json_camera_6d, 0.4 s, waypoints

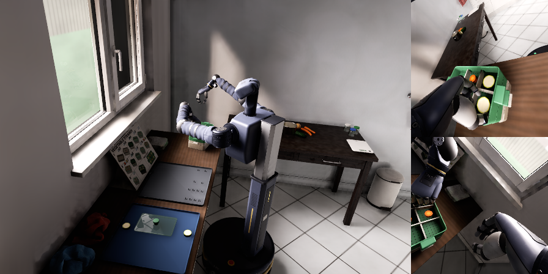R -28 -288 2391, -5 89 45, -99 2 -16, 14, tips 15 32 125, 21 61 125, 4 61 126, -12 62 122, -28 63 109. L -83 -45 2241, -15 90 41, -90 4 -43, 27, tips 15 -18 124, 15 -76 126, 6 -44 70, -10 -42 62, -22 -40 56. Base. Camera 1119, 5 -89 -45
{"right": {"position": [-0.028, -0.288, 2.391], "rotation": [0.155, 0.456, -0.876, -0.986, 0.022, -0.163], "gripper": 0.014, "thumb": [0.015, 0.032, 0.125], "index": [0.021, 0.061, 0.125], "middle": [0.004, 0.061, 0.126], "ring": [-0.012, 0.062, 0.122], "little": [-0.028, 0.063, 0.109]}, "left": {"position": [-0.083, -0.045, 2.241], "rotation": [0.400, 0.440, -0.804, -0.904, 0.042, -0.426], "gripper": 0.027, "thumb": [0.015, -0.018, 0.124], "index": [0.015, -0.076, 0.126], "middle": [0.006, -0.044, 0.070], "ring": [-0.010, -0.042, 0.062], "little": [-0.022, -0.040, 0.056]}, "base": [0.000, 0.000, 0.000]}

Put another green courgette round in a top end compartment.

{"right": {"position": [-0.028, -0.288, 2.391], "rotation": [0.155, 0.456, -0.876, -0.986, 0.023, -0.163], "gripper": 0.013, "thumb": [0.015, 0.033, 0.124], "index": [0.021, 0.061, 0.125], "middle": [0.004, 0.061, 0.126], "ring": [-0.012, 0.061, 0.122], "little": [-0.028, 0.063, 0.109]}, "left": {"position": [-0.080, -0.082, 2.222], "rotation": [0.400, 0.440, -0.804, -0.904, 0.043, -0.426], "gripper": 0.030, "thumb": [0.015, -0.016, 0.124], "index": [0.015, -0.078, 0.126], "middle": [0.006, -0.044, 0.073], "ring": [-0.010, -0.041, 0.064], "little": [-0.021, -0.040, 0.058]}, "base": [0.000, 0.000, 0.001]}
